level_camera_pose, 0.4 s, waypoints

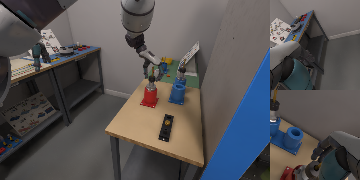R 114 348 749, 0 100 -1, 90 0 -44, 49, tips 21 23 153, 34 91 155, 9 93 155. L -515 266 717, 0 100 0, 20 0 -98, 119, tips 21 13 152, 30 -130 154, 6 -130 154. Base. Camera 538, 1 51 86, 100 -2 0
R529587437500600499590500456049t500500500i500500500m500500500 L371566429500600500520500402119t500500500i500500500m500500500 B500500500

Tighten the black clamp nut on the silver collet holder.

R528587437499600500590500544047t500501500i499501500m500499500
